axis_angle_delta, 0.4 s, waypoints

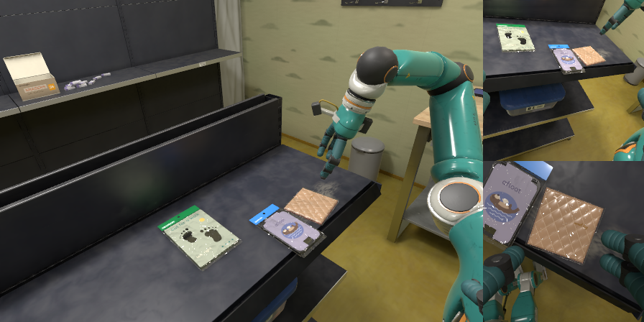R 317 -370 1145, 30 -10 -95, -21 -98 4, 66, tips 0 -43 146, 12 40 147, -12 40 147. L 334 70 1231, 27 -90 -35, -91 -35 20, 126, tips 0 75 145, 12 -74 147, -12 -74 147. Camera 476 230 1517, 6 -85 -52, -100 -3 -5

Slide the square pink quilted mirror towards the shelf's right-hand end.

right position: 2.7 -1.3 -8.6; rotation: -0.02 -0.01 -1.00 22.6; gripper: 7.2; thumb: 0.0 -0.2 -0.1; index: 0.0 0.4 0.0; middle: 0.0 0.4 0.0
left position: 0.0 0.0 0.0
